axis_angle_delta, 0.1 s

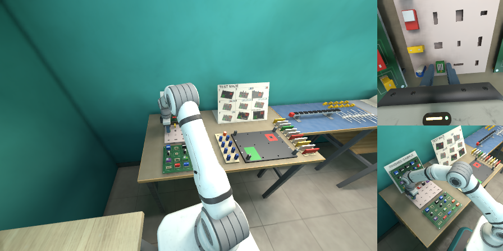R 687 77 833, 0 0 -100, -98 18 0, 28. Camera 4 126 1470, 71 -21 -67, -29 -96 0

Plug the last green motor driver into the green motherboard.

position: 0.0 0.0 -0.3; rotation: 0.19 -0.98 -0.08 0.1
